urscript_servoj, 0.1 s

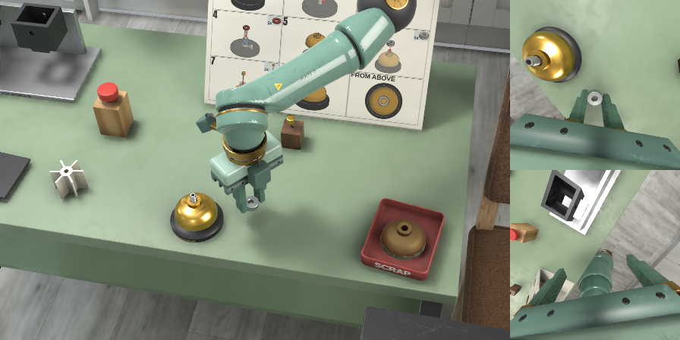R joints 108 25 -114 97 -104 83 -136, 469 -105 254, 0 0 -100, 0 -100 0, 110. L joints 31 46 -26 67 81 -99 124, 459 478 41, 0 0 -100, -100 -7 0, 26. Torso joints 380. Base. Camera 852 1260 1114, -30 -58 -75, -85 52 -6
servoj([1.8863, 0.4313, -1.9924, 1.6987, -1.8158, 1.4565, -2.3681]) # right
rq_move(0) # right
servoj([0.5444, 0.7944, -0.4489, 1.1679, 1.4131, -1.7193, 2.1719]) # left
rq_move(195) # left
set_torso([0.380])
set_base([0.000, 0.000, 0.0000])

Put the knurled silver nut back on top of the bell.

servoj([0.5485, 0.8142, -0.4439, 1.2040, 1.4482, -1.7646, 2.2062]) # left
rq_move(205) # left
set_base([0.000, 0.000, 0.0002])
